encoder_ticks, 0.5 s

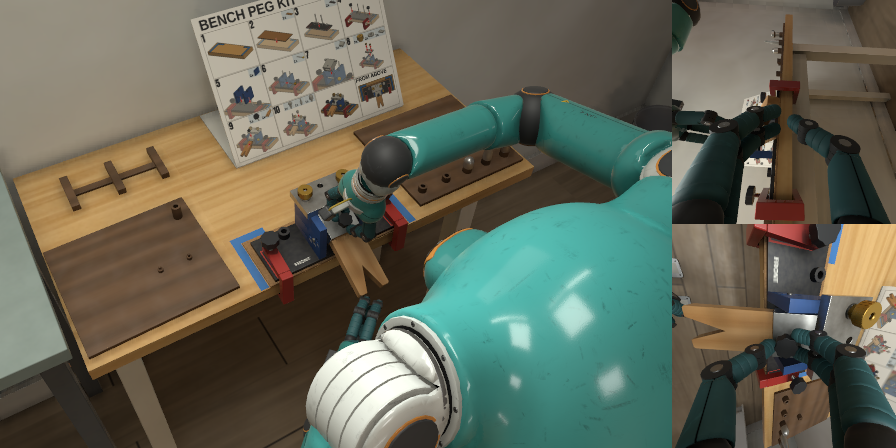R joints 78 30 -65 114 48 -102 85, 434 -4 96, 39 -1 -92, 92 11 39, 16, tips 0 -17 145, 12 16 146, -12 16 147. L joints -5 28 -37 108 -27 17 35, 313 19 -7, 64 -77 0, 1 0 -100, 6, tips 0 12 145, 12 -11 147, -12 -11 147. Torso joints 460. Base. Camera -166 425 934, 54 -37 -75, -53 -85 3
2934,2388,1311,3350,2595,888,3018,16,0,-17,145,12,16,146,-12,16,147,1987,2364,1632,3281,1739,2246,2450,6,0,12,145,12,-11,147,-12,-11,147,460,0,0,2048

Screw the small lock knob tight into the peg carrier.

2908,2369,1340,3345,2572,864,3658,1,0,-6,141,12,5,142,-12,5,143,1987,2364,1632,3283,1739,2246,2450,7,0,12,145,12,-12,147,-12,-11,147,460,0,0,2048
